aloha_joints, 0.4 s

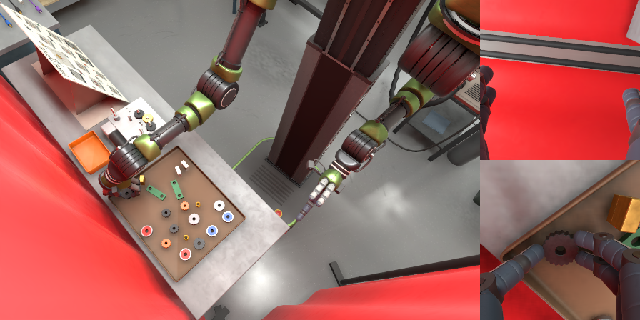R joints 1 22 73 -24 -62 -141, 656 -270 871, -1 0 -100, -82 57 1, 30, tips 0 -25 145, 12 22 146, -12 22 146. L joints -7 -55 140 -10 -31 13, 360 215 1070, 100 0 7, 7 0 -100, 126, tips 0 75 145, 12 -74 147, -12 -74 147. Torso joints 696. Base. Camera 694 193 1857, -36 -24 -90, -67 74 7
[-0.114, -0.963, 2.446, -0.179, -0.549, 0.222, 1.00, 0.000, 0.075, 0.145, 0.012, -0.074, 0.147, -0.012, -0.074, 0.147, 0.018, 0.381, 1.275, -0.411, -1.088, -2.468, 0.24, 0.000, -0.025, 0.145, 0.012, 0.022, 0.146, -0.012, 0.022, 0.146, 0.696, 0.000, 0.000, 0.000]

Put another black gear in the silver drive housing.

[-0.113, -0.963, 2.447, -0.178, -0.548, 0.221, 1.00, 0.000, 0.075, 0.145, 0.012, -0.074, 0.147, -0.012, -0.074, 0.147, 0.019, 0.381, 1.337, -0.395, -1.150, -2.498, 0.12, 0.000, -0.016, 0.143, 0.012, 0.016, 0.145, -0.012, 0.016, 0.145, 0.696, 0.000, 0.000, 0.000]
